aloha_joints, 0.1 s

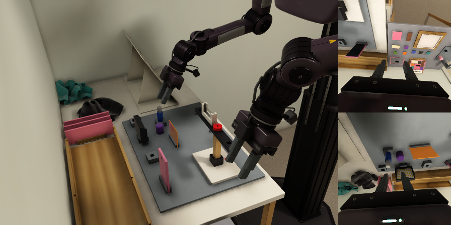R joints -10 15 -5 99 -15 -56 27, 498 -246 155, 50 0 -87, 1 100 0, 36. L joints 77 69 -102 111 -46 -28 121, 495 299 268, 42 0 -91, 1 100 1, 48. Torso joints 947. Base. Camera 801 734 777, -26 -79 -56, -93 35 -6
[1.338, 1.209, -1.786, 1.932, -0.811, -0.486, 2.110, 0.44, -0.173, 0.263, -0.084, 1.721, -0.257, -0.983, 0.464, 0.32, 0.947, 0.000, 0.000, 0.000]

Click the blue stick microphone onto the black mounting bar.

[1.338, 1.210, -1.786, 1.933, -0.810, -0.487, 2.110, 0.44, -0.146, 0.271, -0.062, 1.638, -0.276, -0.924, 0.450, 0.32, 0.947, 0.000, 0.000, 0.000]
